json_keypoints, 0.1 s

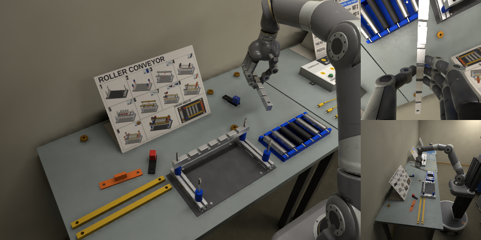R 641 -221 981, 3 4 -100, 44 90 5, 12, tips 0 -21 175, 30 15 178, 0 14 178, -30 14 178. Base. Camera -20 523 1635, 64 -38 -67, -52 -85 -1
{"arm": {"points": [638.0, -226.2, 1100.7, 634.4, -235.6, 980.1, 648.2, -207.2, 981.6], "thumb": [0.0, -20.6, 175.3], "index": [30.3, 14.5, 177.6], "middle": [0.0, 14.3, 178.0], "ring": [-30.3, 14.3, 177.8]}, "base": [0.0, 0.0, 0.000]}

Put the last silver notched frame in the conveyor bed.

{"arm": {"points": [619.6, -188.8, 1104.2, 616.8, -192.8, 983.9, 628.2, -176.4, 984.7], "thumb": [0.0, 7.3, 161.6], "index": [30.3, -0.2, 171.6], "middle": [0.0, -2.0, 171.9], "ring": [-30.3, -1.0, 171.3]}, "base": [0.0, 0.0, -0.001]}
